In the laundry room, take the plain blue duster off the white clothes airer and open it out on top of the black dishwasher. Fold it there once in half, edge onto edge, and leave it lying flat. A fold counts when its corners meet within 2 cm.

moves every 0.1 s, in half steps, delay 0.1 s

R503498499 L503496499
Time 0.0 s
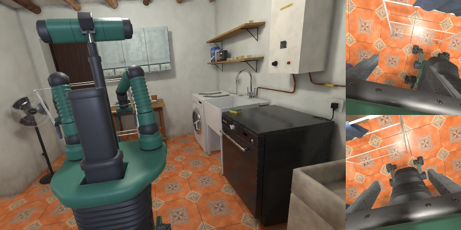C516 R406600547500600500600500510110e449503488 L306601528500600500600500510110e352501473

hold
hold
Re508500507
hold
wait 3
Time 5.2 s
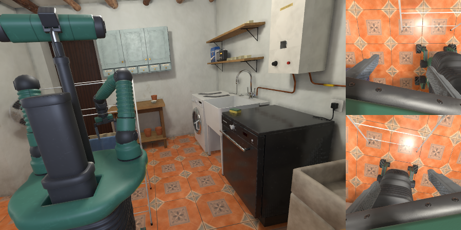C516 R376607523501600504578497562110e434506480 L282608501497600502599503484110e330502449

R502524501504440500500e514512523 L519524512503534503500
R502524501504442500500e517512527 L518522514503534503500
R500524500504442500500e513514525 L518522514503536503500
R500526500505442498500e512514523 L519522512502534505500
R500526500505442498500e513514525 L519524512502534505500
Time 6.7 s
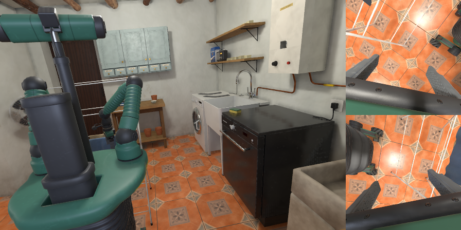C516 R373631530485596521443474578110e442517497 L297631519490597524542526413110e330505460

R485518535523500516500e472492495 L524520541528510512500
R489516530522504516500e478498501 L520516535527508509500
R490516528522504516500e495516522 L521514537525510508500
R486522538525504517500e526556561 L528518551531512509500
R483528556535506526500 L541526567542516513500
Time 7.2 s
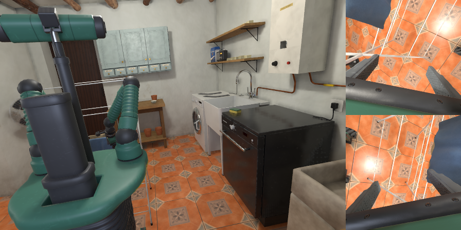C516 R369637539472587541448450569110e440521503 L304638530484587547529550418110e315509465

R477528564543510531500 L545526573550518515500
R477518560548516531500 L541520567553516514500
R483508541544518525500e472598560 L530510547548512509500
R491498520530514517500e448538526 L514500523533506505500
R497504501517508507500e412486498 L505496509521502502500
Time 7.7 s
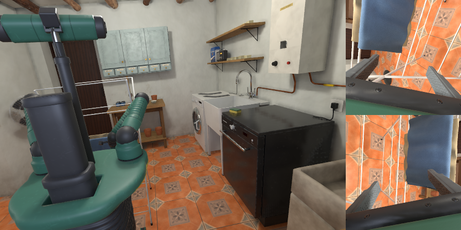C516 R364644552461559570468419550110e441546521 L312644545484559579512581442110e298531484

R502510494510508502500e348442464 L503494503514502502500
R499490508513510505500e328430438 L503496503514502502500
R496474520516510509500e389464453 L500496504514500502500
R498482514515510506500 L502496505512500503500
R504492510513510505500 L504494506512502503500
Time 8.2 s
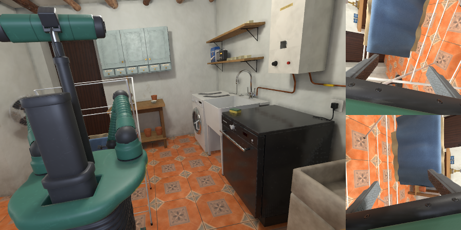C516 R363643554462548580476412541110e412538513 L312643547483548586510588453110e295539489

R503494508515510506500 L505494509516502503500
R501494513526518511500 L503492514528502505500
R499492519539526514500e427594515 L505490519543504507500e474608535
R500490522545530517500e405600494 L505492519548504509500e475622533
R497488516545528517500e405592477 L502492516546504509500e488614528
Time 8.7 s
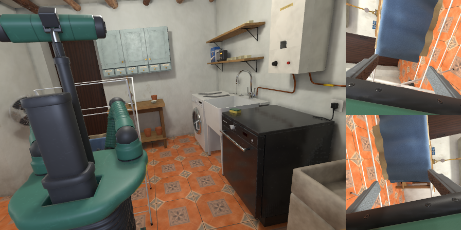C516 R364642558473524593490403522110e397555515 L314642551484524596504597477110e290559496

R499488508536520513500e429570477 L504490510536504507500
R503492503523514507500e467550490 L505490504524502504500
R504494500511508505500 L504494502512500503500
L504496500
R501498498 L503496499502500501500
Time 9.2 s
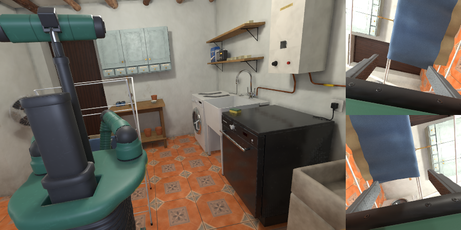C516 R363640560485500599500400500110e388566512 L314641553486500599500600500110e290571499

L503496499
R501498503 L501496503
R500496522e497494497 L500496522
R497496544 L495496543
R492494566e501490498 L492496564
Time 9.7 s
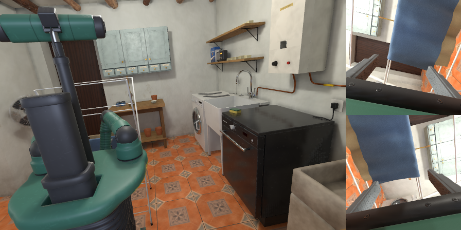C516 R363640564485500599500400500110e388565512 L314641557486500599500600500110e291570499

R490494580500502500500e506494502 L491496579
R489494587e504496502 L489494587
R489494587e504498502 L489494587
R488494584e505504504 L491494583
R491494579e503506503 L491494579
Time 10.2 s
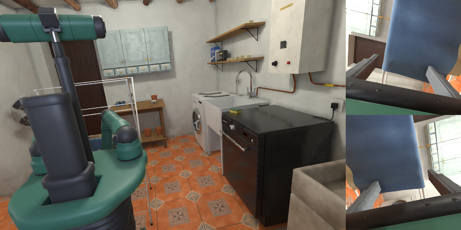C516 R359640586486499599500400499110e389565513 L310640579486499599500600501110e294568501

R493498562 L491498562
R496502542 L496504542
R501510518 L499508517
R503512499 L502512496
R505508478 L503508477
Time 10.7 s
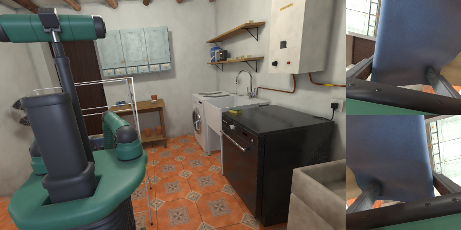C516 R358642598486500599500400500110e389569513 L309642591486500599500600500110e296570502

R507502464 L507504464
R508502456 L509504454
R506500455e504496502 L509502454e486504492
R506496455e506494502 L508498456e486502492
R507490457500500500490 L507492457500500500490
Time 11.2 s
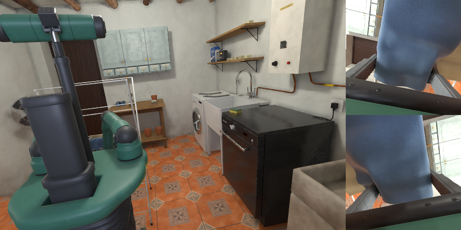C516 R359642589486500599500400500110e389567513 L310642582486500599500600500110e295570501

R508480466502500501490 L506482466500500500490
R506474476502500501490 L504476476502500501490
R504472486502500501476 L504472486502500501490
R502474494500500500460 L503472493500500500460
R503474497500500500469 L503472497500500500464
